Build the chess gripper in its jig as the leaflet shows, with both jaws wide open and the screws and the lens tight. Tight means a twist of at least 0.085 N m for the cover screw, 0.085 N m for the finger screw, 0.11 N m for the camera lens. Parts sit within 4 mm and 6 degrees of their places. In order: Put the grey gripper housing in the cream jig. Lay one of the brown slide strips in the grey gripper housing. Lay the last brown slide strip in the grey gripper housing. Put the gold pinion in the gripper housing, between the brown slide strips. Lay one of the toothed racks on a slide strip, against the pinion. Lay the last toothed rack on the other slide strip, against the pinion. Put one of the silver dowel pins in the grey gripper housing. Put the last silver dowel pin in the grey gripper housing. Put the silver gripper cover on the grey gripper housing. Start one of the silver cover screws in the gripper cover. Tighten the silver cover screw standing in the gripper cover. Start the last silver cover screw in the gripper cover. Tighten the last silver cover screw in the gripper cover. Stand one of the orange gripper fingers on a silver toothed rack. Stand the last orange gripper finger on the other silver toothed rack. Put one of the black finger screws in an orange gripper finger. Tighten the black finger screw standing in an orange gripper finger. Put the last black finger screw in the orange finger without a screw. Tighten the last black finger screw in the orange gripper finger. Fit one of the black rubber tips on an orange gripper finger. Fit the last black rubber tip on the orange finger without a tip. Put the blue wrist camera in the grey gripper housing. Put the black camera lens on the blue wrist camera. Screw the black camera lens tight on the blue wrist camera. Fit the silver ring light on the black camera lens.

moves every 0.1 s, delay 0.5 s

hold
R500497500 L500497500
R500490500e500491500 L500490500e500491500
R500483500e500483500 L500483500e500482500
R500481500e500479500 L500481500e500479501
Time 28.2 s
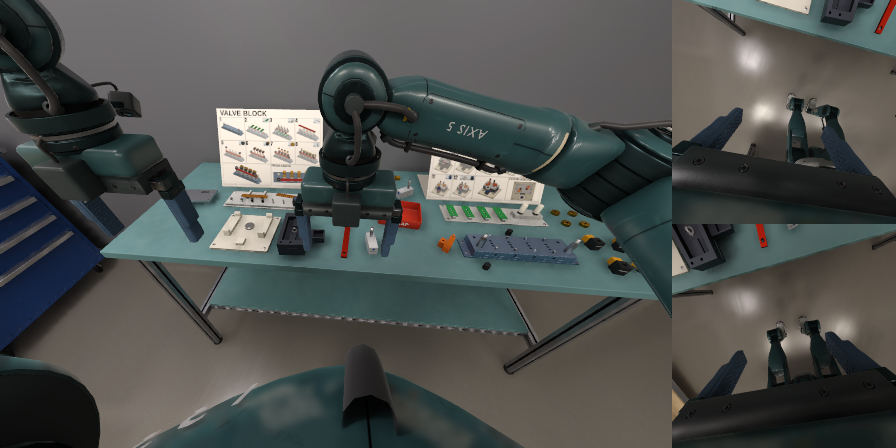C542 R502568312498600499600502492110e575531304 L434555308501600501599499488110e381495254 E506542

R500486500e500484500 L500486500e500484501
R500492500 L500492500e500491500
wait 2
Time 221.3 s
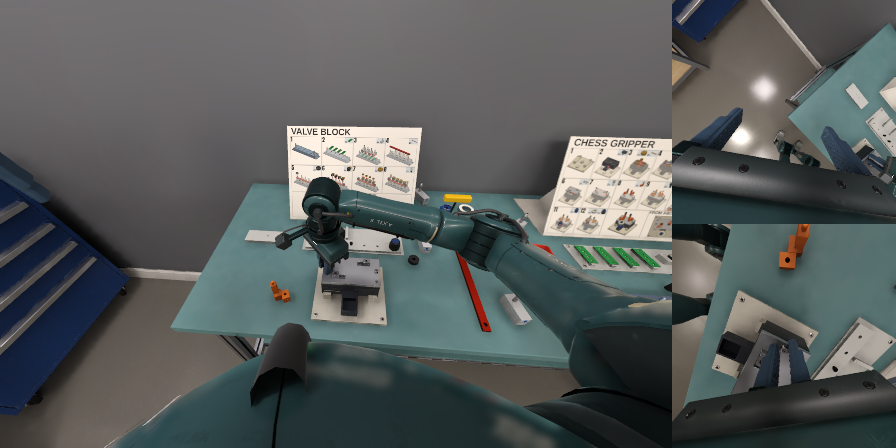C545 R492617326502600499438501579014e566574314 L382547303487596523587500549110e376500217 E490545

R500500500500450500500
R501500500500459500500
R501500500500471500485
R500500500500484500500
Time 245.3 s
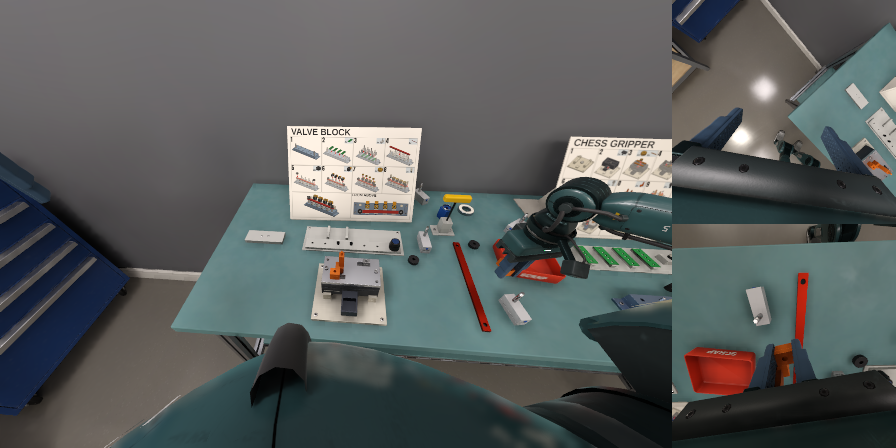C545 R596616324501600501403502477022e631542262 L381553306487596523587500549110e375505220 E490545

R463496506500457501500e487507529
R463496506500457500500e486509529
R463498504500457500500e483508530
R462497505500457500500e480508531
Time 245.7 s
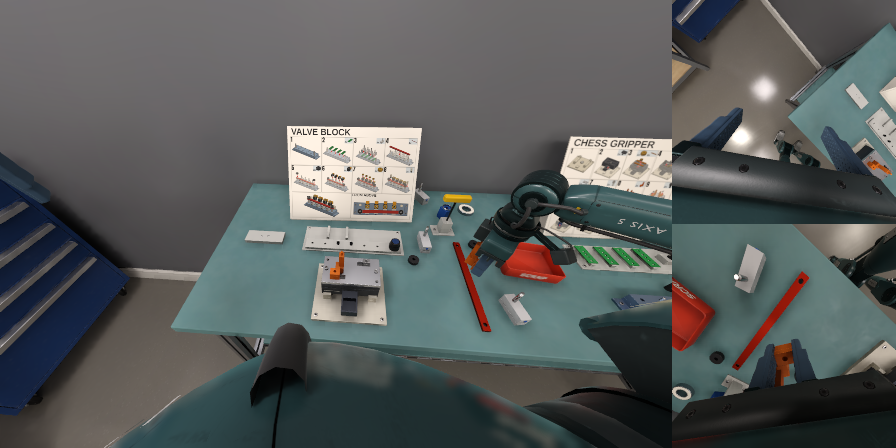C545 R583615326501600502431502428022e629547272 L381553306487596523587500549110e375505220 E490545

R460497506500457500500e477509532
R459499506500458500500e474509532
R458501507501459500500e472507531
R456502507501459501500
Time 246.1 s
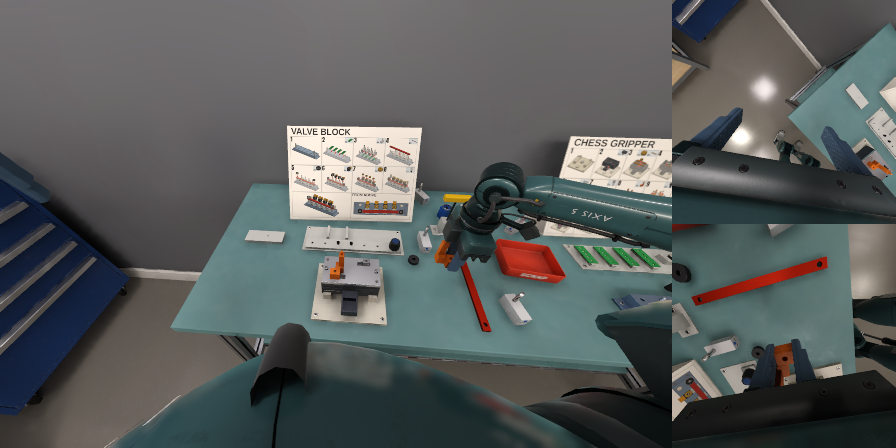C545 R566608327499600501497501400022e624546282 L382547303487596523587500549110e376500217 E490545

R455503506500459501500
R456503505500461500500
R460503505500464500500
R470504504500473500500
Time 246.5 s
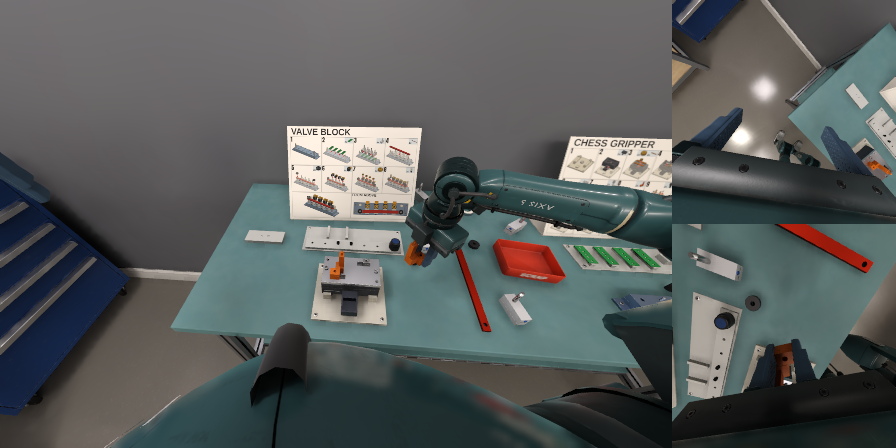C545 R549612333499600501551501414022e613554298 L381552306487596523587500549110e375505220 E490545

R481505503500483500500
R491506502501492501500
R497505501501497501500
R500503500
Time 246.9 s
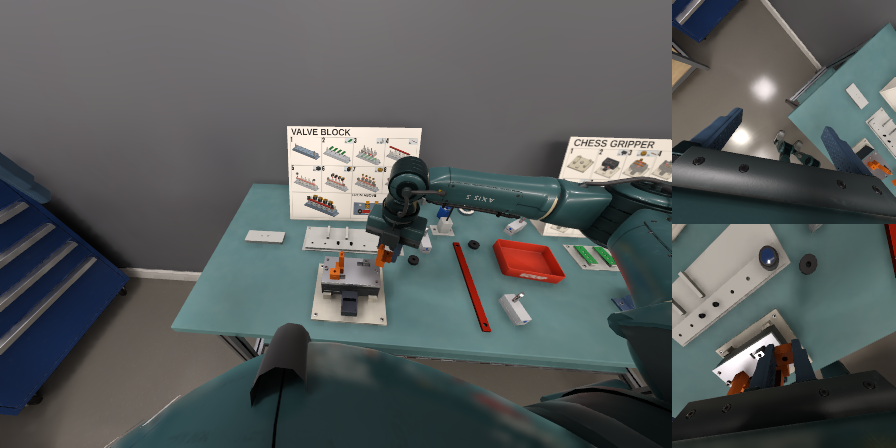C545 R526613336498600500594502466022e598557311 L381553306487596523587500549110e375505220 E490545

hold
hold
hold
hold
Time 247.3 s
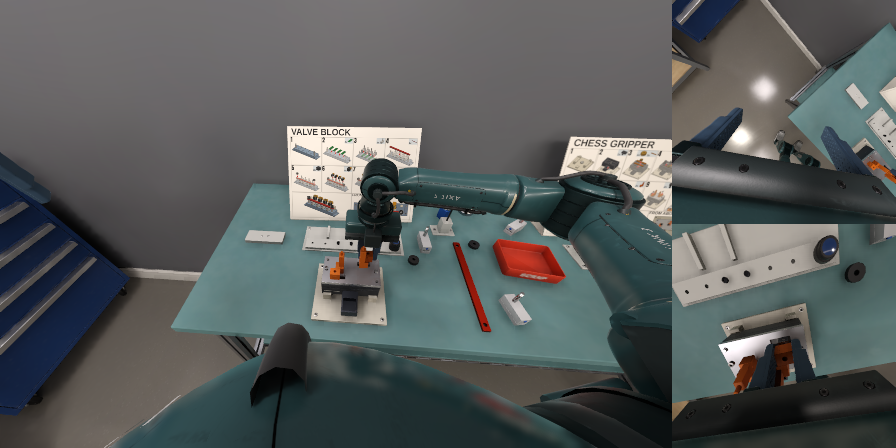C545 R517615337498600500600502494022e590559315 L381553306487596523587500549110e375505220 E490545

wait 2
R500501501498500498500
R500502502496501496500
R499503502495501496500
R499503502496500497500
R499503501497500498500
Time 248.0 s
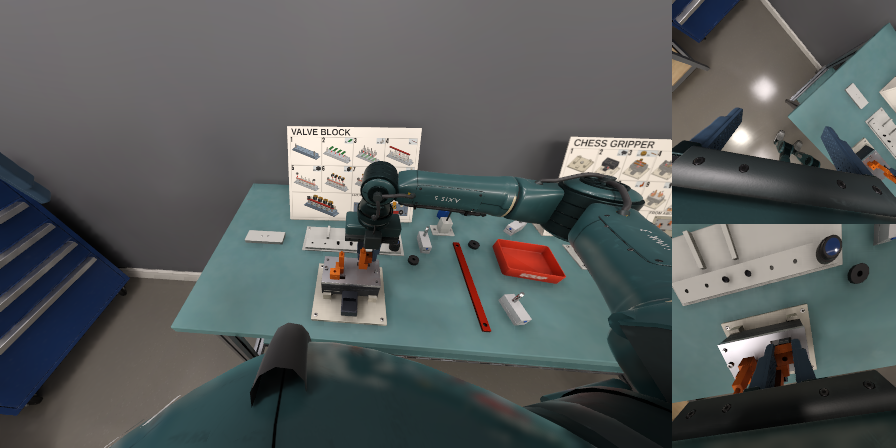C545 R517616337498600500600502495022e590559315 L381553306487596523587500549110e375505220 E490545

R499503501
R500502500
R501501499
R502501499
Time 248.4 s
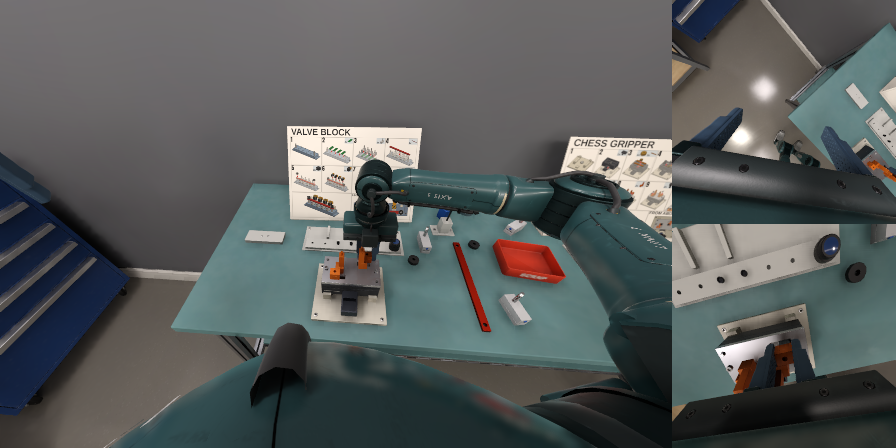C545 R516617337502600495600498494022e587559317 L381553306487596523587500549110e375505220 E490545

R503501498
hold
R502501498
hold
